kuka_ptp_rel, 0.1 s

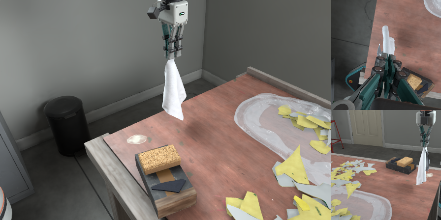R joints -36 41 106 0 90 -9, 637 438 286, 0 0 -100, 71 -71 0, 2. Torso joints 49. Camera 745 -342 629, -14 80 -59, 99 16 -2

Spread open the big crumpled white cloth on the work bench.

PTP_REL {A1 0.66, A2 0.65, A3 0.89, A4 0.01, A5 0.01, A6 -0.66}
GRIP(0.0)
